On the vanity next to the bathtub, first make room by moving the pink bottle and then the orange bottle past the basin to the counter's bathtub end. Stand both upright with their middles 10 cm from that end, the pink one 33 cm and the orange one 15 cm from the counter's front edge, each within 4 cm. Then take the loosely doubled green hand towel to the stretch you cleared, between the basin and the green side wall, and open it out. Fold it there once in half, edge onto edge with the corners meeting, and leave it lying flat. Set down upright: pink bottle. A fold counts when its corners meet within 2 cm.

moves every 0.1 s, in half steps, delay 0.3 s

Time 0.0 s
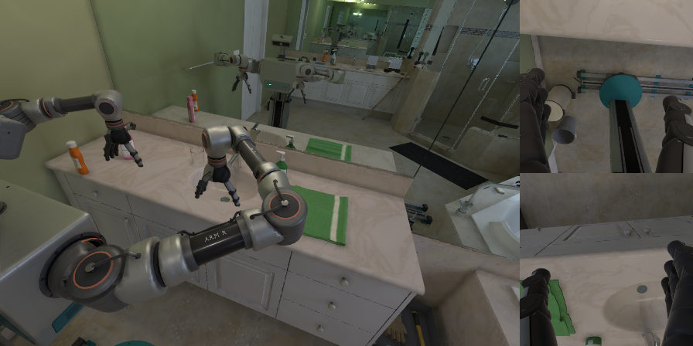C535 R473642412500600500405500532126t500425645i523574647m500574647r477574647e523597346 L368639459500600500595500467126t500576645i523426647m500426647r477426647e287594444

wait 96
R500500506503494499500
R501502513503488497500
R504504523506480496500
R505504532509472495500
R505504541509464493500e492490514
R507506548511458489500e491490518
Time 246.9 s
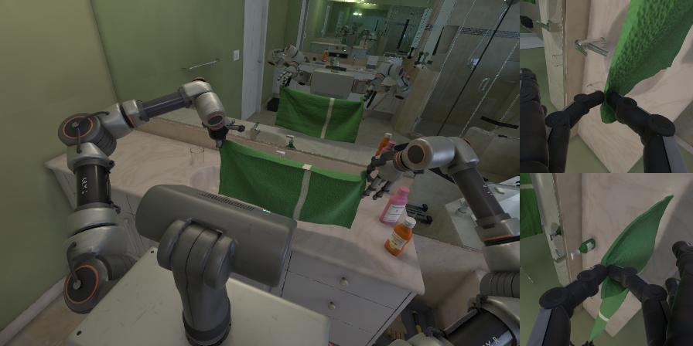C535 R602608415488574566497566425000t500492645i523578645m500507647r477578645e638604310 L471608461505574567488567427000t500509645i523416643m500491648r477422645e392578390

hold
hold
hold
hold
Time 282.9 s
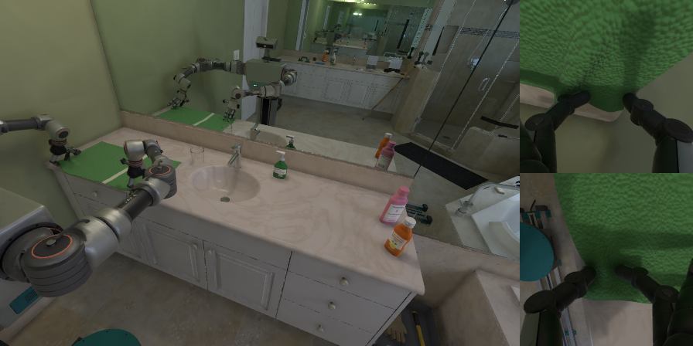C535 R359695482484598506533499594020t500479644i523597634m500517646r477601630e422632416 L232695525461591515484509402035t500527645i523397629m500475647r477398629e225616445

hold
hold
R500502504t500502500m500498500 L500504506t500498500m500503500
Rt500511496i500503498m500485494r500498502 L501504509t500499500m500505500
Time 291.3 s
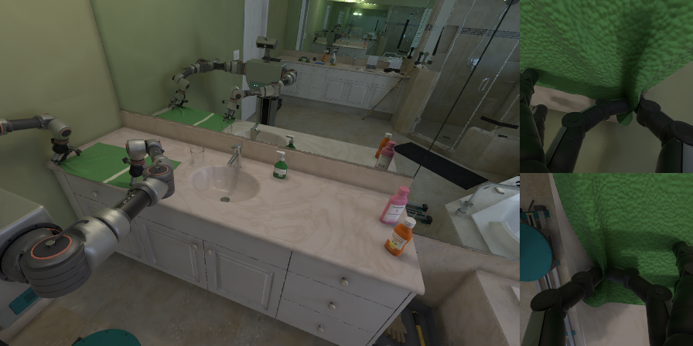C535 R360695485484598506533499594001t500488643i523578645m500506642r477587641e420632416 L233695529461591514484508402000t500535644i523421644m500518635r477423645e229617447

hold
hold
hold
hold
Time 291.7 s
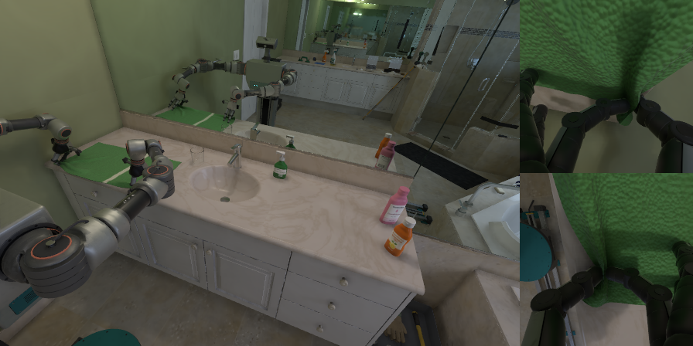C535 R360695485484598506533499594001t500488643i523578645m500506642r477587641e420632416 L233695529461591514484508402000t500535644i523421644m500518635r477423645e229617447

hold
hold
hold
hold
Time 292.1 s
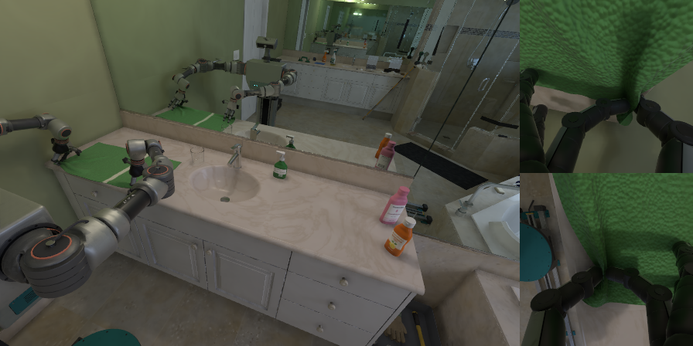C535 R360695485484598506533499594001t500488643i523578645m500506642r477587641e420632416 L233695529461591514484508402000t500535644i523421644m500518635r477423645e229617447

hold
hold
hold
hold
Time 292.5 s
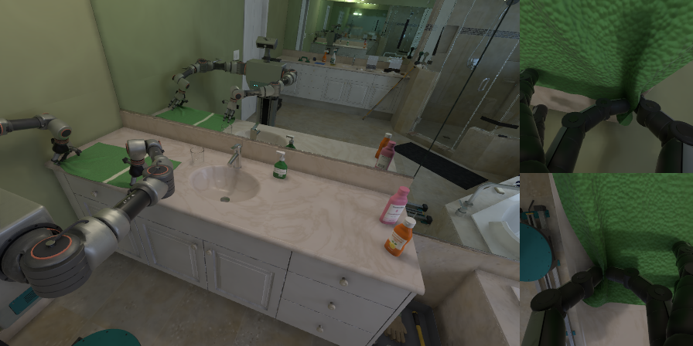C535 R360695485484598506533499594001t500488643i523578645m500506642r477587641e420632416 L233695529461591514484508402000t500535644i523421644m500518635r477423645e229617447

hold
hold
hold
hold
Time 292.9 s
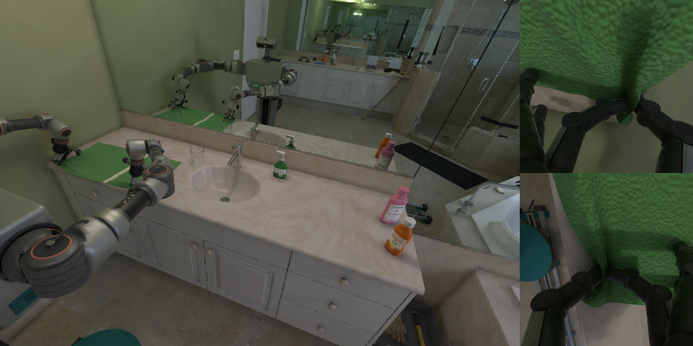C535 R360695485484598506533499594001t500488643i523578645m500506642r477587641e420632416 L233695529461591514484508402000t500535644i523421644m500518635r477423645e229617447

hold
hold
hold
hold
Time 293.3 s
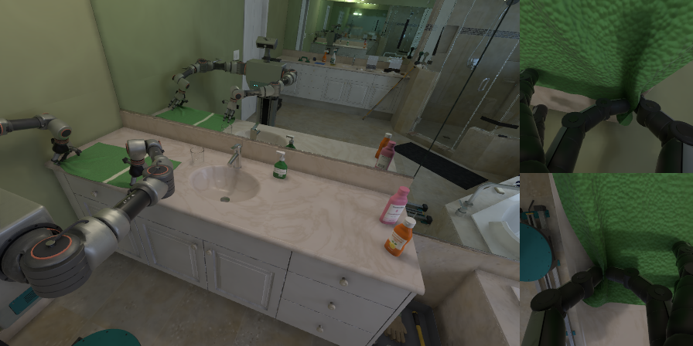C535 R360695485484598506533499594001t500488643i523578645m500506642r477587641e420632416 L233695529461591514484508402000t500535644i523421644m500518635r477423645e229617447

hold
hold
hold
hold
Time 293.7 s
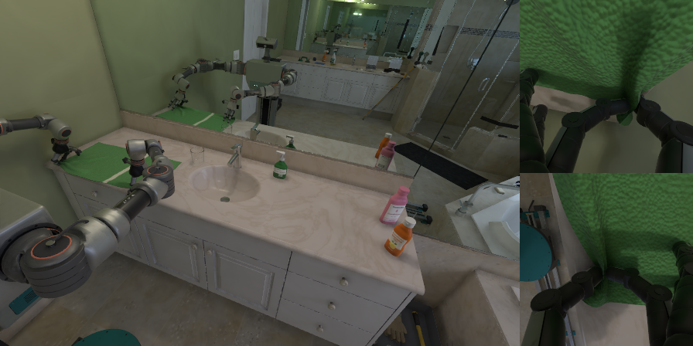C535 R360695485484598506533499594001t500488643i523578645m500506642r477587641e420632416 L233695529461591514484508402000t500535644i523421644m500518635r477423645e229617447

hold
hold
hold
hold
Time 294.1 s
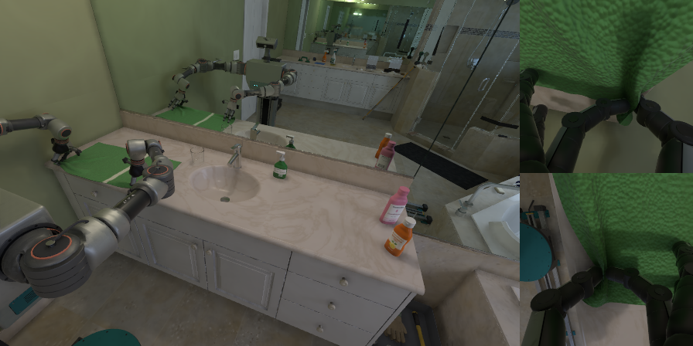C535 R360695485484598506533499594001t500488643i523578645m500506642r477587641e420632416 L233695529461591514484508402000t500535644i523421644m500518635r477423645e229617447

hold
hold
hold
hold
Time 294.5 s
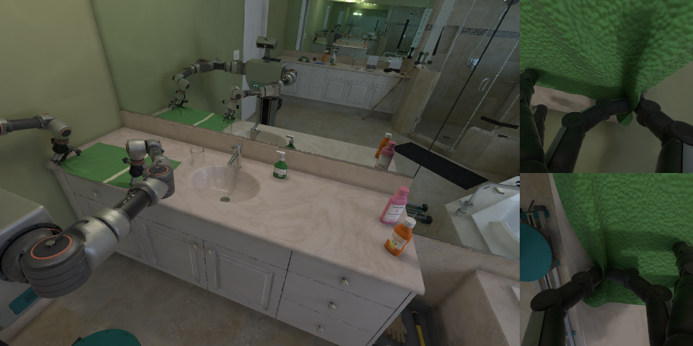C535 R360695485484598506533499594001t500488643i523578645m500506642r477587641e420632416 L233695529461591514484508402000t500535644i523421644m500518635r477423645e229617447

hold
hold
hold
hold
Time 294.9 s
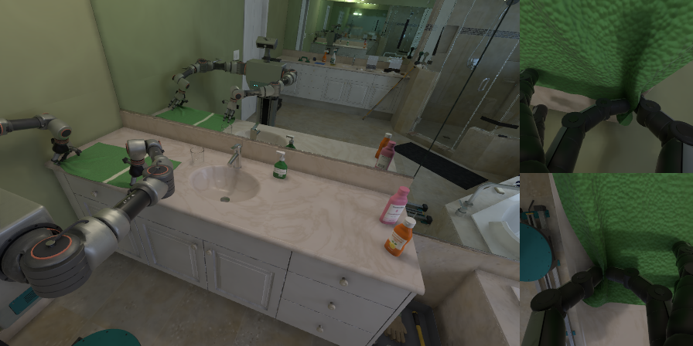C535 R360695485484598506533499594001t500488643i523578645m500506642r477587641e420632416 L233695529461591514484508402000t500535644i523421644m500518635r477423645e229617447

hold
hold
hold
hold
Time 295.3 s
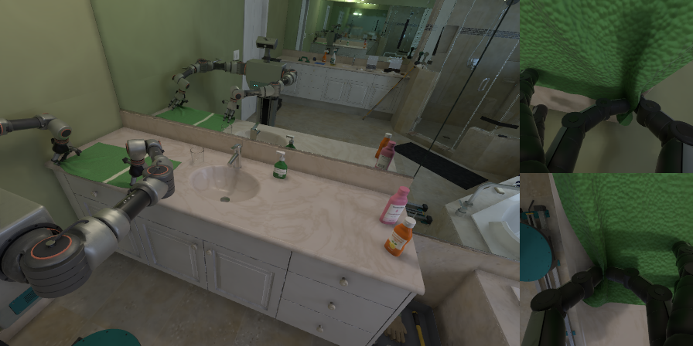C535 R360695485484598506533499594001t500488643i523578645m500506642r477587641e420632416 L233695529461591514484508402000t500535644i523421644m500518635r477423645e229617447

hold
hold
hold
hold
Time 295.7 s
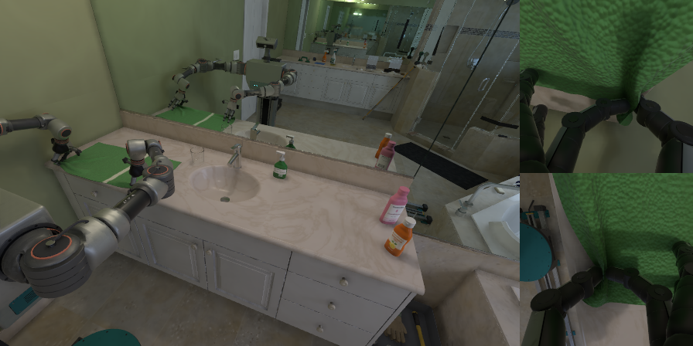C535 R360695485484598506533499594001t500488643i523578645m500506642r477587641e420632416 L233695529461591514484508402000t500535644i523421644m500518635r477423645e229617447

hold
hold
hold
hold
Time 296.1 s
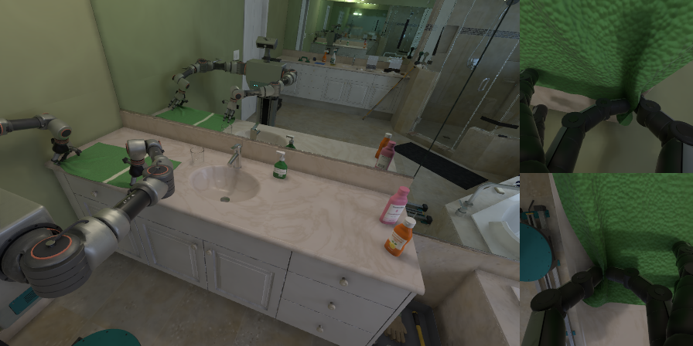C535 R360695485484598506533499594001t500488643i523578645m500506642r477587641e420632416 L233695529461591514484508402000t500535644i523421644m500518635r477423645e229617447

hold
hold
hold
hold
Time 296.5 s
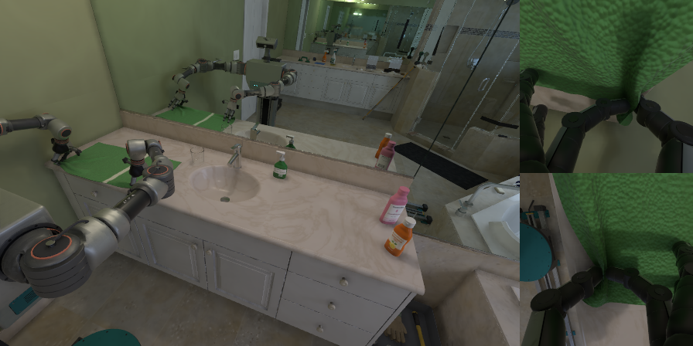C535 R360695485484598506533499594001t500488643i523578645m500506642r477587641e420632416 L233695529461591514484508402000t500535644i523421644m500518635r477423645e229617447

hold
hold
hold
hold
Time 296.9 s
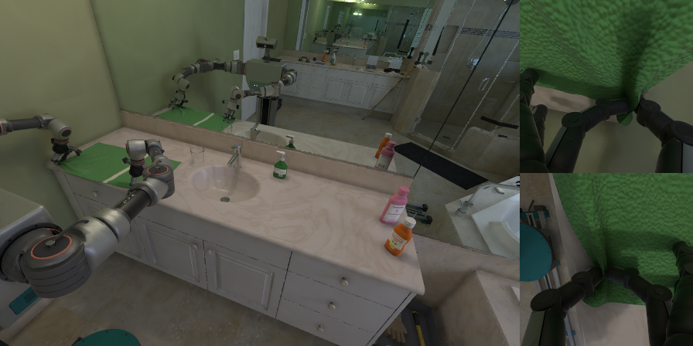C535 R360695485484598506533499594001t500488643i523578645m500506642r477587641e420632416 L233695529461591514484508402000t500535644i523421644m500518635r477423645e229617447

hold
hold
hold
hold
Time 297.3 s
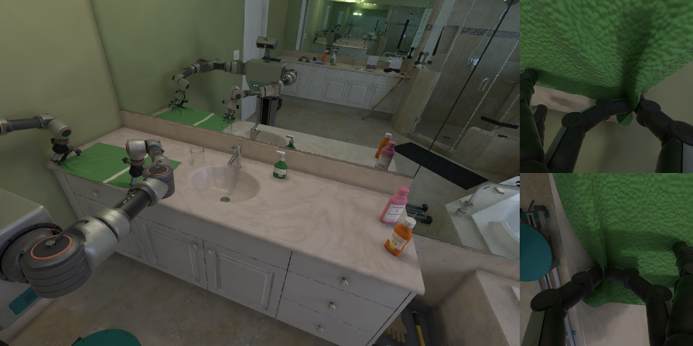C535 R360695485484598506533499594001t500488643i523578645m500506642r477587641e420632416 L233695529461591514484508402000t500535644i523421644m500518635r477423645e229617447

hold
hold
hold
L502506512
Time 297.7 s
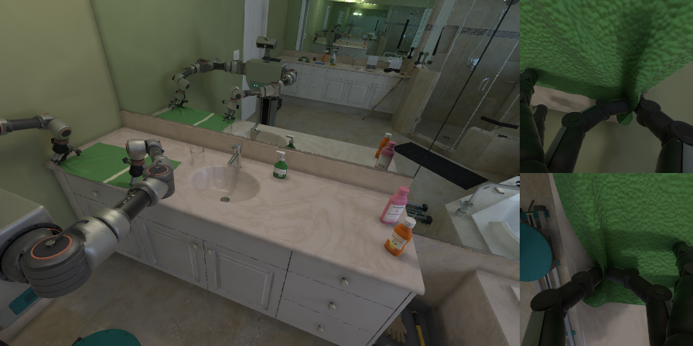C535 R360695485484598506533499594001t500488643i523578645m500506642r477587641e420632416 L233695529461591514484508402000t500535644i523421644m500518635r477423645e229617447

R500500504 L502504512
R500496504 L501498509
R500488506 L502490507504500500500
R502480507 L502480507507500498500
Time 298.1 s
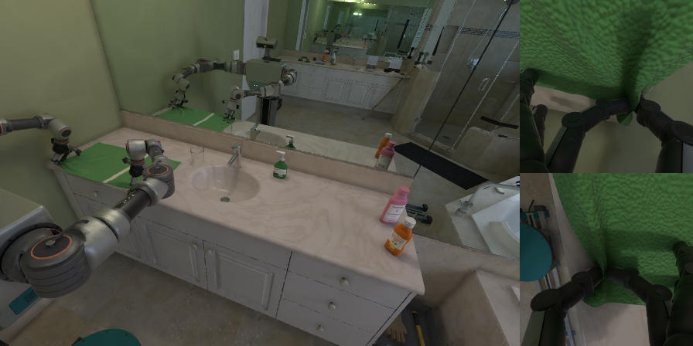C535 R360695485484598506533499594001t500488643i523578645m500506642r477587641e420632416 L233695529461591514484508402000t500535644i523421644m500518635r477423645e228617447

R505468510501498503500 L501468509509500499500m500518486
R506458513503498503500 L504458512513500499500t500475492i500502501m500513492r500501500
R508456518507498503500 L508456518516500498500t500481495i500504502m500506498r500504501e492478493
R510460523512496503500 L509462525518500498500t500486497m500501501r500503501e497480497
